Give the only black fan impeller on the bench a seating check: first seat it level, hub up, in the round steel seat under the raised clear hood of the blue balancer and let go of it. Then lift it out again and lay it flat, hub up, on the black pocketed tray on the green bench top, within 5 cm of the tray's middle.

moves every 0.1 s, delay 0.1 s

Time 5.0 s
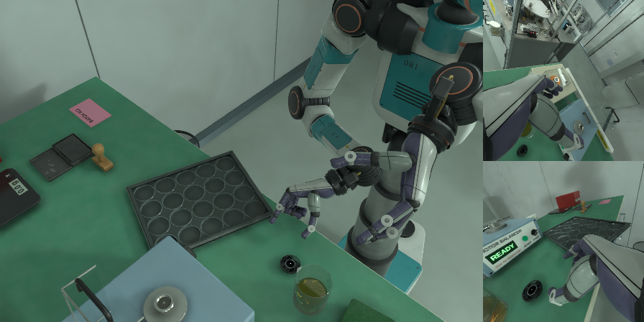C547 R527709394461559430412498548041t515507622i515588622m506536587r491531578l482532570e550697492 L539623345406532491477455587093t515510622i521397619m504395623r487394619l472399598e638577326

R500499494502499499500t500501500i500499500
R500499487503497498500t500500499i499500500
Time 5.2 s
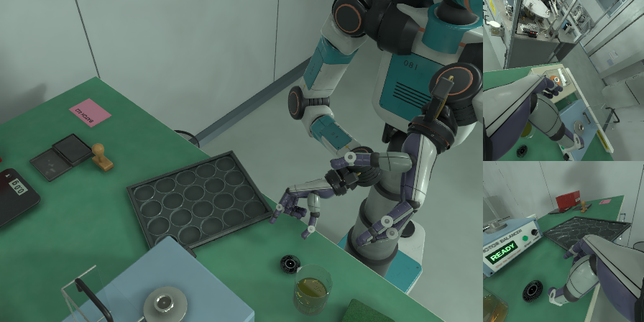C547 R527709393461560430412498547041t515507622i515588622m506536587r491531578l482532570e550697492 L539623345406532491477455587093t515510622i521397619m504395623r487394619l472399598e639577326

R500499478505493498500t500505500i500495501m500500499r500500498l501500499
R500500471508490497500t500501500i500499500m500500501r500500499l500500501e490502475
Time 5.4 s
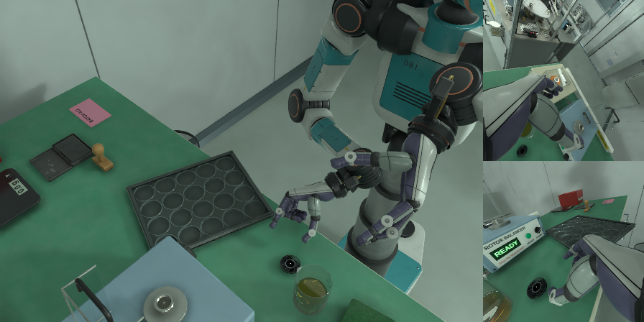C547 R527709390464562430410498544040t515507622i515588622m506536587r491531578l482532570e549697489 L539623345406532491477455587093t515510622i521397619m504395623r487394619l472399598e639577326

R500503469508491497500t500501500i500496500m500500499l501500500e490502472
R500507471506492497500t500499500i500501500m500500501l500500501e493501475
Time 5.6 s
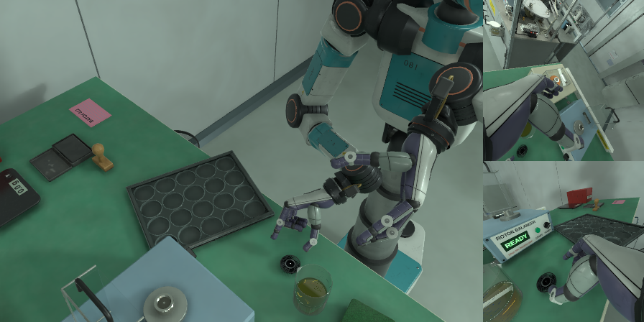C547 R527709383471568432407497537037t515509622i515586623m506536587r491531578l482532570e547698483 L539623345406532491477455587093t515510622i521397619m504395623r487394619l472399598e639577326

R500511480504495498500
R500513490
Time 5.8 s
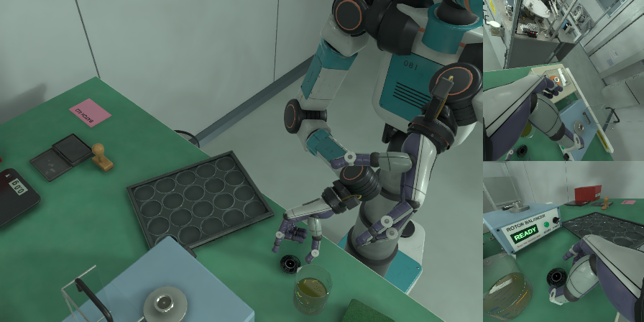C547 R528711377476571434405498532037t515509622i515585623m506536587r491531578l482532570e546698478 L539623345406532491477455587093t515510622i521397619m504395623r487394619l472399598e638577326

R500512497
R500509499
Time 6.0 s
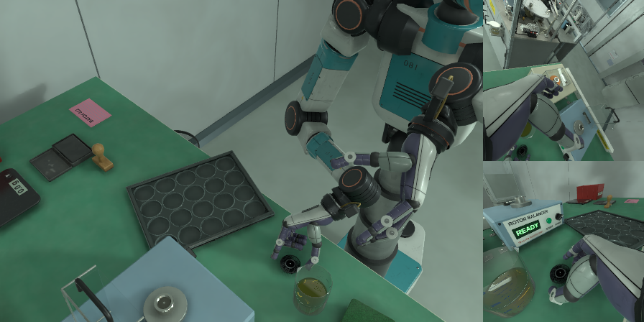C547 R528715375476571434405498532038t515509622i515587623m506536587r491531578l481532570e546698476 L539623345406532491477455587093t515510622i521397619m504395623r487394619l472399598e638577326

hold
R500501501t499501500
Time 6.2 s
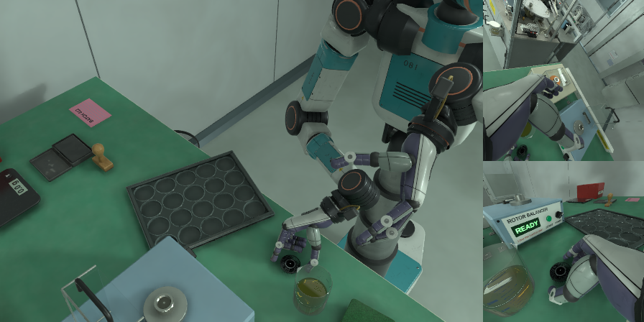C547 R527716375476571434405498532038t516509622i515587623m506536587r491531578l481532570e546698476 L539623345406532491477455587093t515510622i521397619m504395623r487394619l472399598e638577326

hold
R500501500t498502500i499497500
Rt498505500i499494500
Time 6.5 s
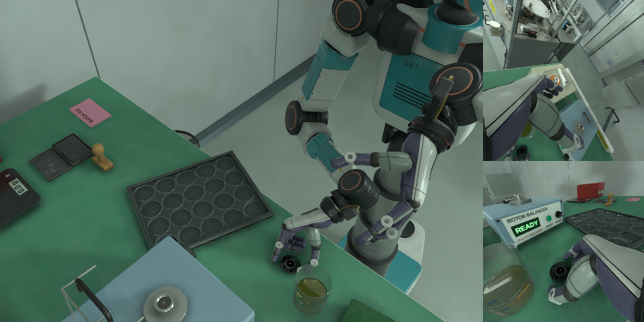C547 R527716375477571434405498532038t517508622i515587623m506536587r491531578l481532570e546698476 L539623345406532491477455587093t515510622i521397619m504395623r487394619l472399598e638577326

Rt498509500i500491500
Rt498511500i500490500
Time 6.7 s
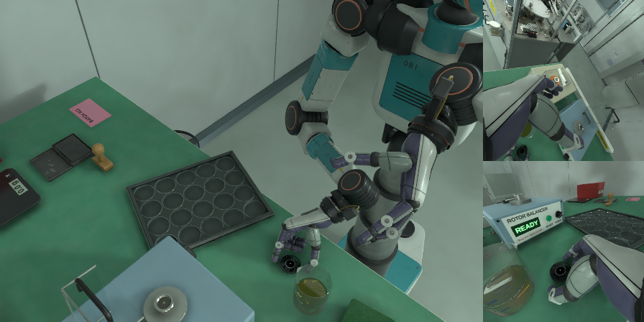C547 R527716375477571434405498531036t517509622i515584623m506536587r491531578l481532570e546698476 L539623345406532491477455587093t515510622i521397619m504395623r487394619l472399598e638577325

hold
Rt498506500i500494500
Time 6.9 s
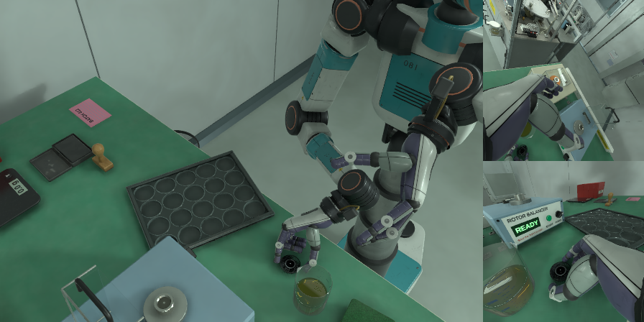C547 R527716375477571434405498531027t517515622i515578623m506536587r491531578l481532570e546698476 L539623345406532491477455587093t515510622i521397619m504395623r487394619l472399598e638577325

Rt498495500i501500500m500500499
R500500501t499498500i501495500m500499498r500499499l501500499
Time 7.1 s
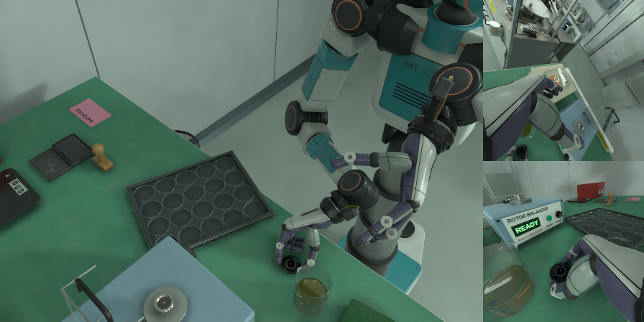C547 R527716374477571434405498531023t517517622i515575623m506536587r491531578l481532570e546698476 L539623345406532491477455587093t515510622i521397619m504395623r487394619l472399598e638577325

R501500502t499503499i501491499m500498496r500499496l502499496
Rt498506499i500490499m500498496
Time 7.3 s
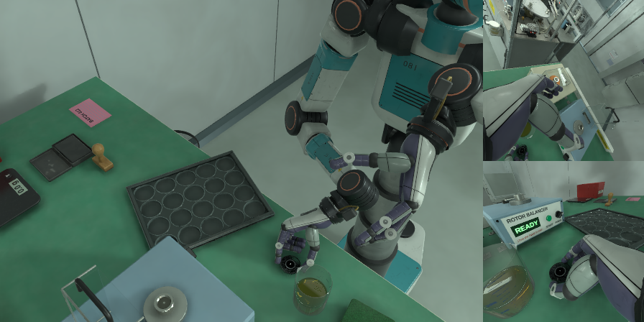C547 R527716375477571434405498532025t517515622i516575623m506536587r491531578l481532570e546698476 L539623345406532492477455587093t515510622i521397619m504395623r487394619l472399598e638577325

Rt498509498i500491499m500498496r500499496l502500496
Rm500498496r500499496l502500496
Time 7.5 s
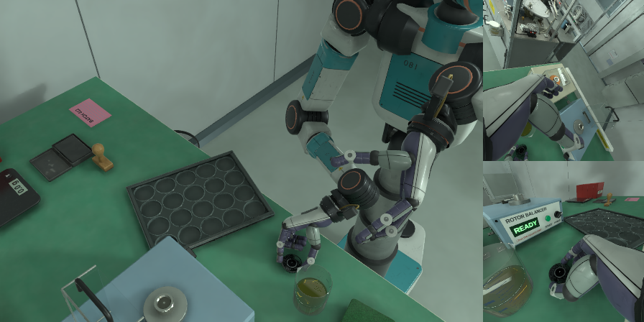C547 R527716376476571434405498532023t517515622i516572623m506535584r492531575l482531567e546698477 L539623346406532492478455587093t515510622i521397619m504395623r487394619l472399598e638577325

Rt499509499m500498496r500499496l502500496
Rt499506499i501493499m500499497l501500498
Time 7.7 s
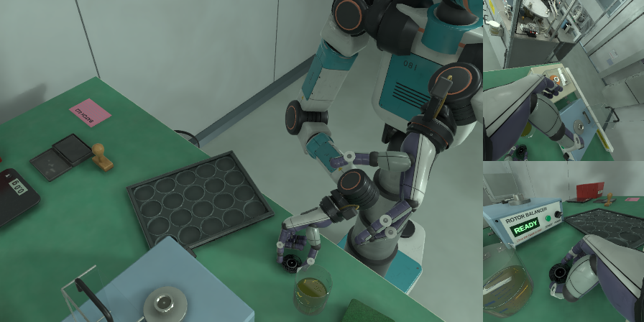C547 R527716375477571434405498532022t517516622i515572623m506534582r492530574l483531565e546698476 L539623345406532492477455587093t515510622i521397619m504395623r487394619l472399598e638577325

Rt500501500i501497500m500501501r500500501l500500501
Rt500499500i500499500m500501503r500501502
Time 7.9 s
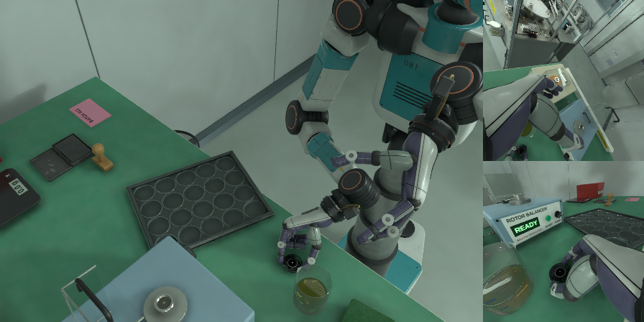C547 R528716375477571434405498532021t517516622i515572623m507533580r492529572l484531563e546698476 L540623346406532491477455587093t515510622i521397619m504395623r487394619l472399598e639577326

R499500499i500501500l499500503 L499500499
R499500499t500498500
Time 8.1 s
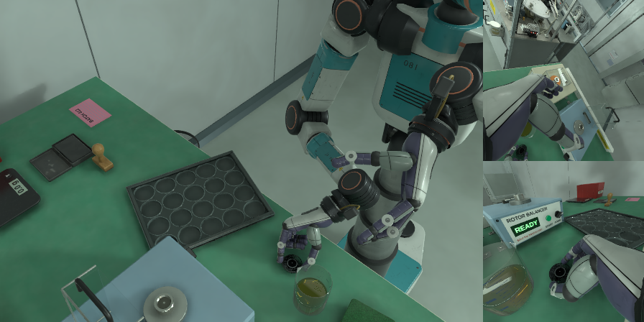C547 R528716375477571434405498532023t517515622i515573623m507533581r492530573l483531564e546698476 L540623345406532491477455587093t515510622i521397619m504395623r487394619l472399598e639577326

Ri500501500l500500501
Rt500496500i500503500
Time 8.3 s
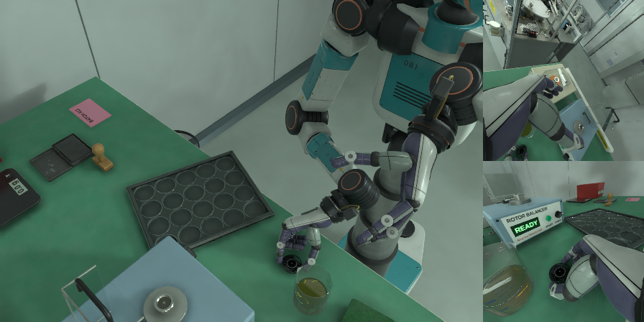C547 R527716375477571434405498532024t517515622i515574623m507534582r492530574l483531565e546698476 L539623345406532492477455587093t515510622i521397619m504395623r487394619l472399598e639577326

Rt499493500i500508500m500501501r500500501l500501502
Rt498493500i500509500m500501502r500500502
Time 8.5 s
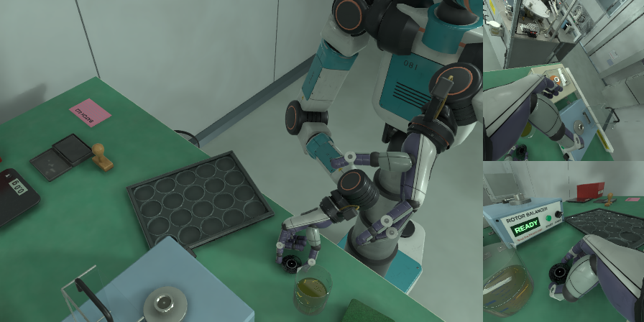C547 R527716375477571434405498532026t518513622i515574623m507534582r492530574l483531565e546698476 L539623345406532492477455587093t515510622i521397619m504395623r487394619l472399598e638577326

Rt497494500m500501503r499501503
Rt496496500m500501503l500501502
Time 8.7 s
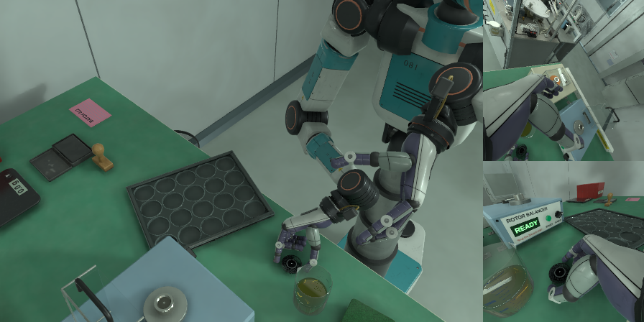C547 R527716375476571434405498532034t518509622i515580623m507534583r492530575l482531566e546698476 L539623345406532492477455587093t515510622i521397619m504395623r487394619l472399598e638577326

R501500501t496498500m500501502l500501502
R501501502t497499500i500498500m500502502r500500501l500501504
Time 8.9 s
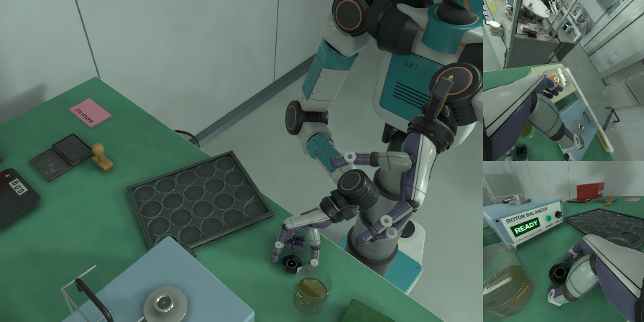C547 R527716375476571434405498532037t517507622i515583623m507535585r491531577l482532567e546698476 L539623345406532492477455587093t515510622i521397619m504395623r487394619l472399598e638577326

R501501502t498504500i500494500
Rt498508500i500491500l500500502
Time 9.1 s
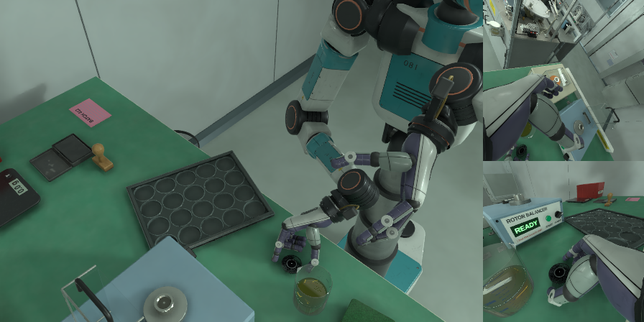C547 R527716375477571434405498532038t517506622i515583623m507535586r491531578l482532569e546698477 L540623345406532491477455587093t515510622i521397619m504395623r487394619l472399598e639577326

Rt498511500i500489500
Rt498511500i500495500
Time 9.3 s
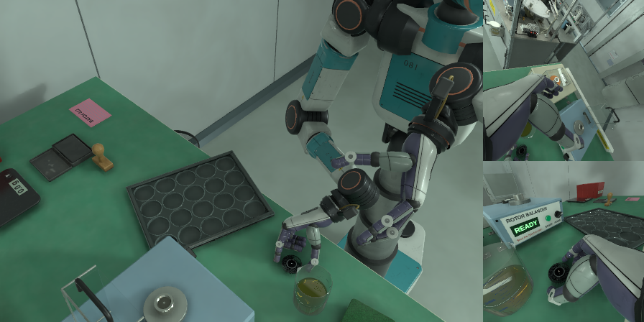C547 R528716375477571434405498532034t517508622i515578623m507537587r491531578l482532570e547698477 L540623345406532491477455587093t515510622i521397619m504395623r487394619l472399598e639577326

Rt498509500i500495500
Rt498498500i500498500
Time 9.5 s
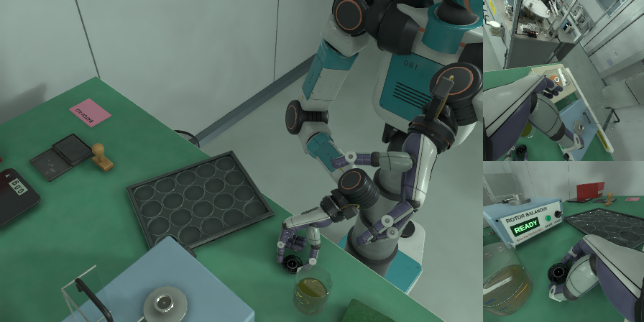C547 R528716375477571434405498532025t517514622i515573623m507537587r491531578l482532570e546698477 L540623345406532491477455587093t515510622i521397619m504395623r487394619l472399598e639577326

Rt498500499i501492499m500499498r500499498l501500499
Rt498503499i501488499m500498496r500499496l501499496
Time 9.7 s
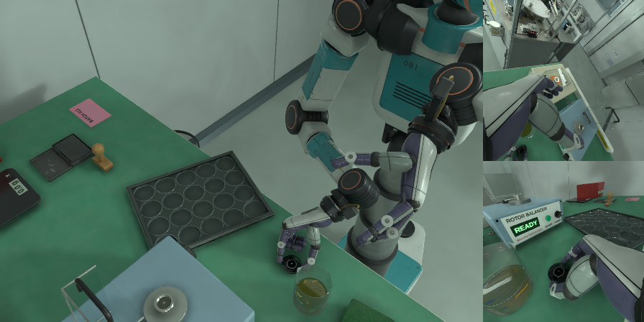C547 R528716375477571434405498532024t517516622i515573623m507537587r491531578l482532570e546698477 L540623345406532491477455587093t515510622i521397619m504395623r487394619l472399598e638577326

Rt498505499i501490499m500498496l502499496
Rt498509499i500490499m500498496r500499496l502499496 L500499500
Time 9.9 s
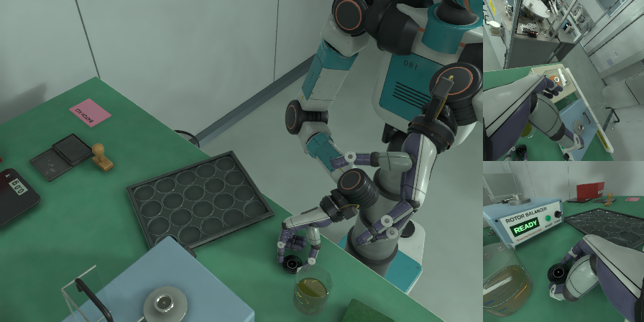C547 R527716376477571434405498532024t517514622i516570623m507536586r491531577l482532569e546698477 L539623345406532491477455587093t515510622i521397619m504395623r487394619l472399598e638577325

Rt498509499i501489499m500498496r500499496l502500496
Rm500498496r500499496l501499496
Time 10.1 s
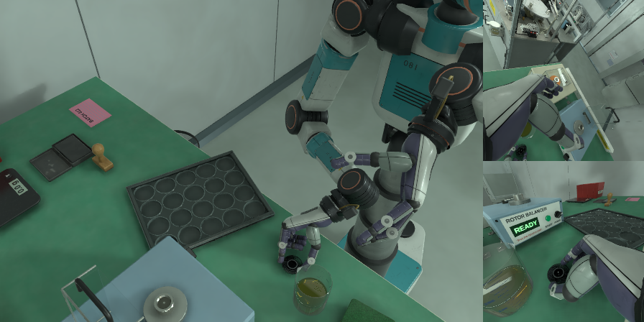C547 R527716376477571434405498532023t517514622i515570623m507535583r491530575l483531566e546698477 L539623345406532491477455587093t515510622i521397619m504395623r487394619l472399598e638577325

R500499500m500499496r500499496l501499496
R500494500m500499496r500499496l500499496
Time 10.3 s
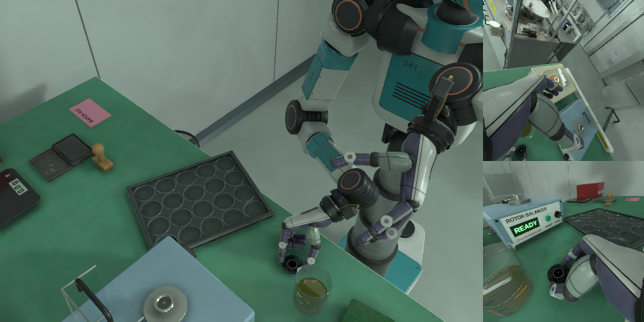C547 R527716376477571434405498532022t517514622i515569623m507533581r491530573l484531563e546698477 L539623345406532491477455587093t515510622i521397619m504395623r487394619l472399598e638577325

R498486499t499508499i501492499m500499496r500499496
R493473497t500506499i500495499m500499496r500499496l500501499e492498491 L501500501
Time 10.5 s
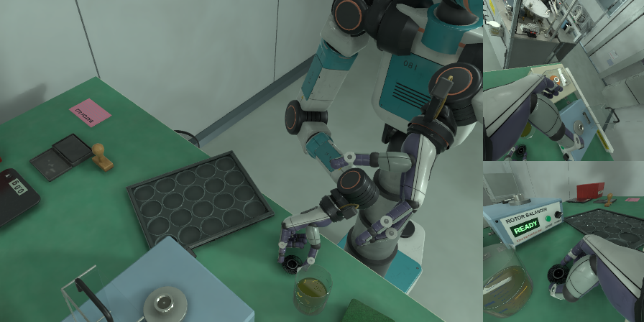C547 R527715375477572434405498532022t516513622i515569623m507533578r492529571l484530561e546698476 L539623345406532492477455587093t515510622i521397619m504395623r487394619l472399598e638577325

R487462495t500505499i500496499m500500498r500500497l500501502e487497485
R477459490500501500500m500501500r500501499l500501503e484496478
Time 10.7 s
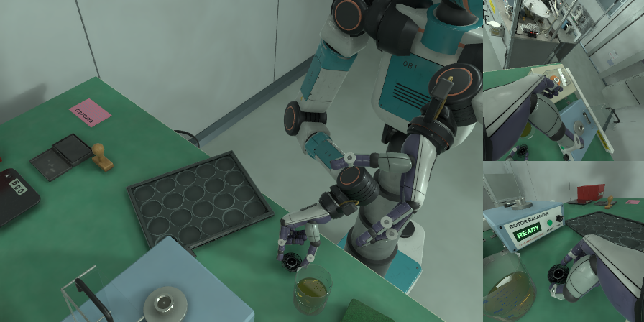C547 R526710375477571434405498531022t516513623i515569623m507532576r492528569l484530559e545698475 L540623345406532491477455586093t515510622i521397619m504395623r487394619l472399598e639577325

R467461485500502500500t501506499m500501502r500501500l500501504e481494474 L499500500
R462464484e479491474 L499500500
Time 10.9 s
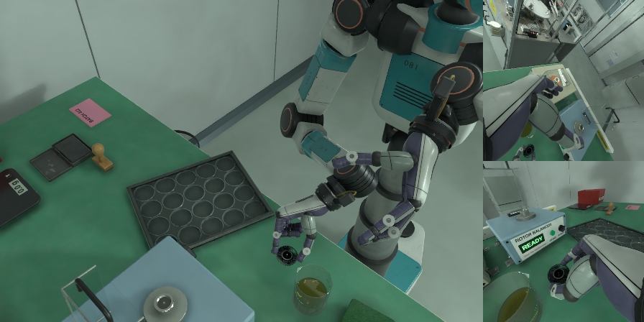C547 R521701373477571434405498532023t516513622i515570623m507533575r492529569l483531560e541697470 L540623345406532491477455587093t515510622i521397619m504395623r487394619l472399598e639577326

R461467485500501500500e478489475
R459470484500502500500e477487476
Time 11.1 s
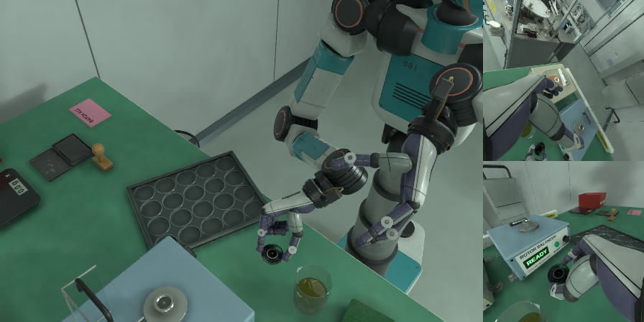C547 R512693369476571434406498533023t516513622i515570623m507533577r492529570l483531561e536695464 L539623345406532492477455587093t515510622i521397619m504395623r487394619l472399598e639577326

R457473481e478485475
R455477478500501500500e479484477
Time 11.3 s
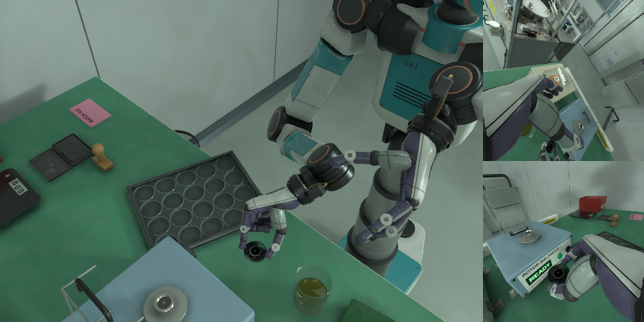C547 R503686366475572435406498534023t517513622i515570623m507533577r492529570l483531562e531692459 L539623346406532492478455587093t515510622i521397619m504395623r487394619l472399598e638577326

R454481480e479484479
R455486481499501501500t500507499i501494500m500500501r500500499e481484483 L500499501
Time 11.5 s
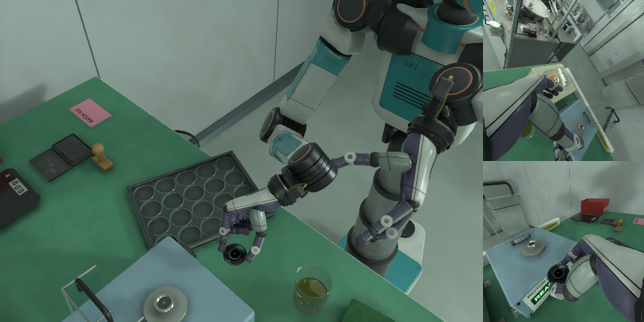C547 R493681361475572435406498535023t517513622i515570623m507533577r492529570l483531562e527689453 L539623345406532491477455587093t515510622i521397619m504395623r487394619l472399598e638577326

R458492482t500508498i501493499m500500499r500500498e484485485
R467496486500501500500t500509498i501492499r500500497l501500500e488488489
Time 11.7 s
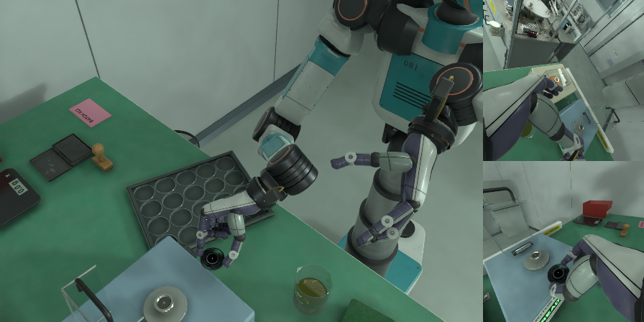C547 R483678357474572435407498536023t517513622i515570623m507533577r492529570l483531562e522685449 L540623345406532491477455587093t515510622i521397619m504395623r487394619l472399598e639577326

R478499491t500510499i501491499m500500497r500500496l501500499
R490500496t500509498i501489498m500499496l501500498
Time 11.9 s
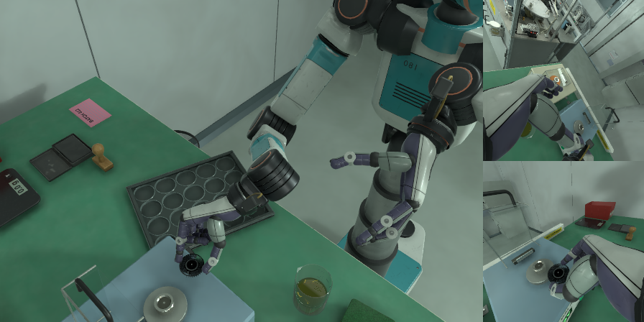C547 R475677353474572435407498536022t517515622i515571623m507533577r492530570l483531562e519682446 L539623345406532491477455586093t515510622i521397619m504395623r487394619l472399598e638577326

Rt500508499i501490499m500499496r500499496l500500498
Rt500504499i501494499m500500499r500500497l501500500
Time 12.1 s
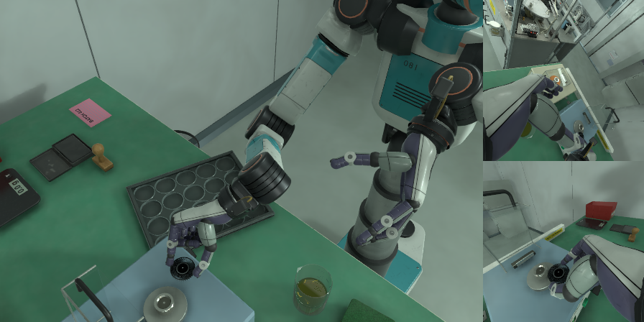C547 R472677352474572435407498536022t517515622i515570623m507533575r492529568l483531560e518681445 L539623345406532491477455587093t515510622i521397619m504395623r487394619l472399598e638577326

Rm500500502r500500499l500500502
R500500500m500501504r500501501l500500504
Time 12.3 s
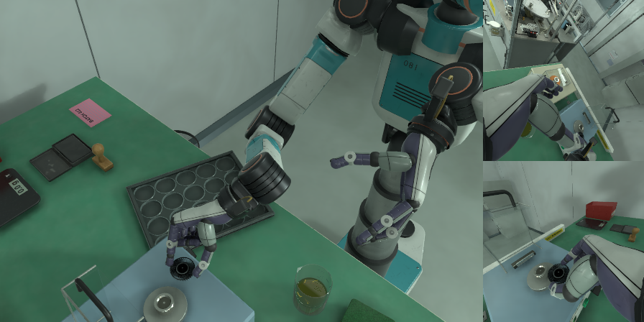C547 R472677352474572435407498536022t517515622i515571623m507533573r492529567l483531559e518681445 L539623345406532491477455587093t515510622i521397619m504395623r487394619l472399598e638577326

Rr499501502
R499499497 L501500500
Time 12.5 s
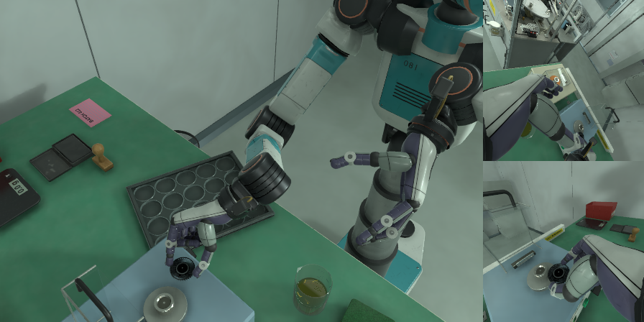C547 R472677352473572435407498536022t517515622i515571623m507533575r492529567l483531560e518681445 L539623345406532491477455587093t515510622i521397619m504395623r487394619l472399598e638577326

R496499492
R491500485t500506499i501492499
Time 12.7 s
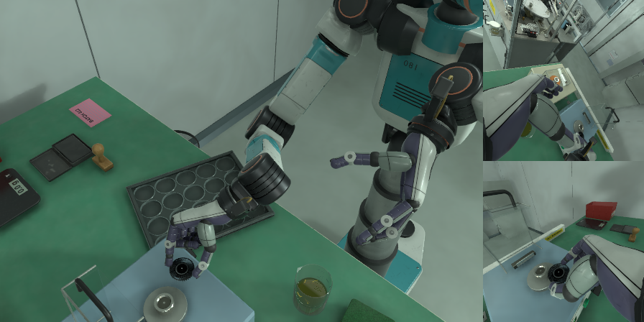C547 R472677351473572435407498536022t517515622i515571623m507533577r492530569l483531562e518681445 L539623345406532491477455587093t515510622i521397619m504395623r487394619l472399598e639577326

R486501477t500507499i501491499m500500499r500500498l501500500e495488483
R485502476t500508499i501490499m500499498r500499497l501500499e488483484
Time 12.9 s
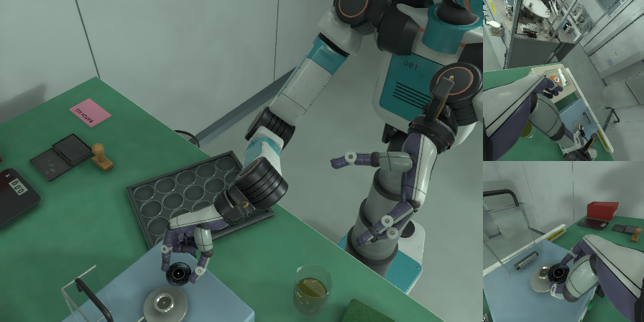C547 R470677348473572435407498536022t517515622i515571623m507534577r492530570l482531562e518680442 L540623345406532491477455587093t515510622i521397619m504395623r487394619l472399598e639577326

R488504481t500509499i501489499m500499497r500499496l501500498e489485489
R492506489m500499496r500500496l501500497
